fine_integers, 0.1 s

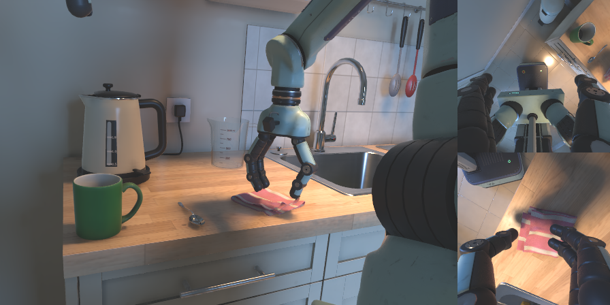R 304 -555 54, 0 0 -100, 96 -26 0, 60, tips 0 -42 177, 15 40 178, -15 40 178. L 448 -41 356, 0 0 -100, 0 -100 0, 152, tips 0 92 177, 15 -91 178, -15 -91 178. Camera 160 179 290, 33 -92 -23, -93 -35 6
30413,-55482,5388,-24947,-19026,8,5975,0,-4188,17676,1517,4034,17793,-1517,4042,17801,44819,-4148,35598,-31416,-3,3,15230,0,9205,17655,1517,-9064,17799,-1517,-9064,17799

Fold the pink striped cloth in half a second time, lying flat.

30414,-55308,5377,-24663,-19406,-87,5956,0,-4151,17675,1517,3999,17813,-1517,4007,17799,44822,-4163,35586,-31416,3,1,15230,0,9206,17655,1517,-9064,17799,-1517,-9064,17799
